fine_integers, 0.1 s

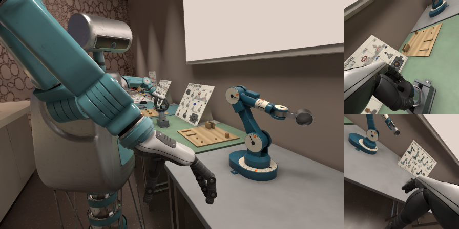R 347 -434 1023, 0 0 -100, 100 0 0, 96, tips 15 -12 123, 21 106 124, 4 106 125. L 237 642 970, 1 0 -100, -99 13 -1, 42, tips 16 -16 125, 21 -73 125, 4 -73 125. Base. Camera 359 -775 1264, -3 97 -23, 100 2 -7
34651,-43432,102312,-22199,-22222,-12,9600,1503,-1191,12311,2122,10562,12426,404,10615,12531,23730,64219,97045,-20642,23643,-97,4220,1610,-1586,12452,2054,-7279,12536,414,-7334,12520,0,0,0

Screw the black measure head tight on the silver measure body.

34657,-43415,102316,-22207,-22224,0,9600,1501,-1190,12311,2123,10560,12426,403,10614,12531,23654,64229,96943,-14439,27958,12,2746,1610,-4087,11852,2004,-5598,12149,460,-6464,12307,-9,19,1
